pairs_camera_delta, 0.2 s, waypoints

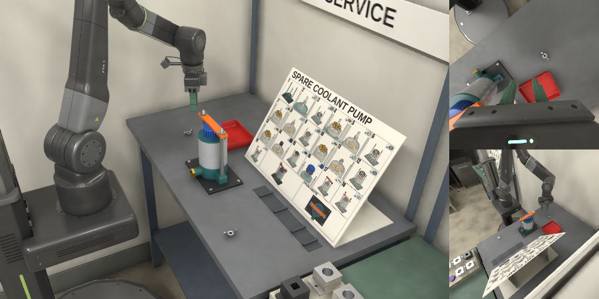R -103 -150 1501, 0 84 55, 1 -55 84, 34. Base. Camera 873, 0 -83 -55

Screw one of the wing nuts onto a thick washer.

position x=-13 y=+14 z=+49 rotation rx=+0.2 ry=-15.8 rz=-10.4 | base forward=+0 left=+0 turn_left=+0.0
